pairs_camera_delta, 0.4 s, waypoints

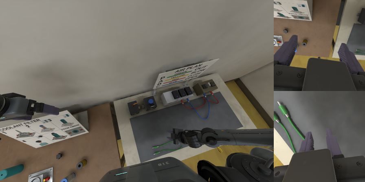R 243 330 685, -31 32 90, 9 -93 36, 31. L -374 90 359, 0 36 93, 98 -17 7, 94. Base. Head -11 69. Camera 857, 0 -36 -93

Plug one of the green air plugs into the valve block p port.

R: position x=-87 y=+100 z=-3 rotation rx=-0.3 ry=-8.2 rz=-19.6 | L: position x=+0 y=+0 z=+0 | base forward=+0 left=+0 turn_left=+0.0
